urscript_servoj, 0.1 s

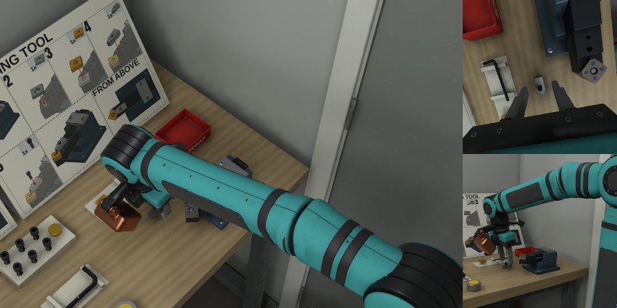R joints 6 -8 116 -13 73 -82, 547 -102 37, -4 -21 -98, -99 17 1, 47. Camera 47 561 1351, 27 -52 -81, -86 -51 5
servoj([0.1098, -0.1409, 2.0280, -0.2272, 1.2784, -1.4398])
rq_move(145)

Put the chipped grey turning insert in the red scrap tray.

servoj([0.1622, -0.1901, 1.9601, -0.1246, 1.3693, -1.5353])
